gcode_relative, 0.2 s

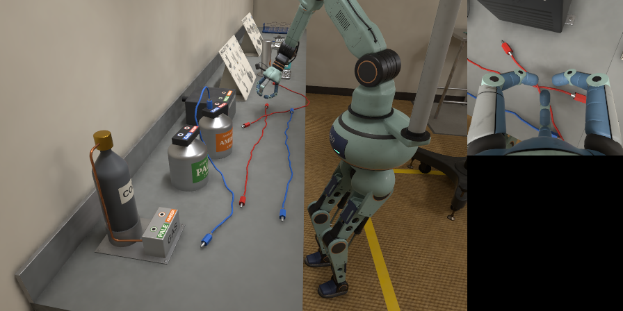R 322 -397 918, 51 14 -85, -47 -78 -41, 25, tips 0 -20 133, 18 10 132, -18 10 132. Base. Camera 687 1077 1516, -13 -84 -53, -99 15 1

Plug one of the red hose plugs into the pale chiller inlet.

G91 G1 X21.6 Y42.9 Z-2.4 A10.9 B1.3 C-5.0 S25.0
